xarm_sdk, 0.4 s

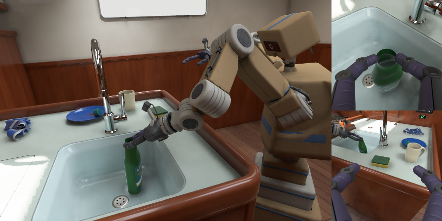R 490 1 214, 38 89 -27, 92 -39 0, 90, tips 0 -54 146, 0 53 146. L 497 548 39, 86 6 -50, 7 -100 1, 27, tips 0 22 146, 0 -22 146. Camera 129 971 353, 45 -82 -36, -88 -46 -5
right.set_servo_cartesian([490.1, 1.1, 214.2, -179.5, -74.5, 66.5])
right.set_gripper_position(609)
right.move_thumb(0.0, -53.8, 145.9)
right.move_index(0.0, 53.2, 146.2)
left.set_servo_cartesian([497.1, 548.2, 39.3, 179.2, -59.7, 4.7])
left.set_gripper_position(183)
left.move_thumb(0.0, 21.9, 145.7)
left.move_index(0.0, -21.9, 146.2)

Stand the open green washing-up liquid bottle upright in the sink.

right.set_servo_cartesian([489.8, 0.3, 214.3, -179.3, -74.6, 66.3])
right.move_thumb(0.0, -53.9, 145.8)
right.move_index(0.0, 53.1, 146.0)
left.set_servo_cartesian([496.7, 547.5, 34.3, 179.2, -59.6, 5.2])
left.set_gripper_position(85)
left.move_thumb(0.0, 6.3, 139.9)
left.move_index(0.0, 1.0, 137.3)
